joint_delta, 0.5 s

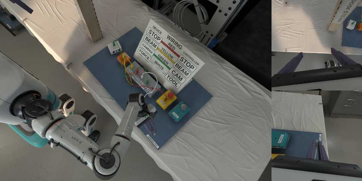R joints 60 92 -82 108 -125 92 131, 281 -635 98, -19 -57 -80, -95 31 0, 13. L joints 116 72 -80 116 -79 105 -134, 408 336 365, 29 0 -96, 0 -100 0, 128. Torso joints 313. Base. Camera 153 -604 976, 30 20 -93, 56 -83 0

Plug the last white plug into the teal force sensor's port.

R588512613357689573406487 B500500500
